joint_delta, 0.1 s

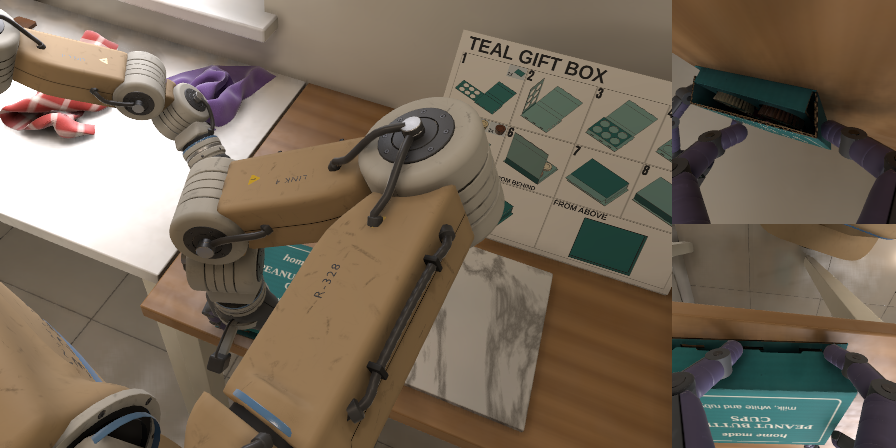R joints 107 4 -115 125 -65 -13 105, 308 -98 24, 20 5 -98, -23 97 0, 73, tips 0 -45 146, 0 44 146. L joints 82 13 -112 61 -21 50 -12, 421 -18 38, -29 -81 -51, 92 -10 -37, 62, tips 0 39 139, 0 -39 140. Torso joints 443. Base. Camera 17 -355 710, 58 30 -76, 53 -85 6

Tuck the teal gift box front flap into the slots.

R500502500496501501494499t500501500i500501500 L495570530662532310566498t500498500i500500500 B500500500
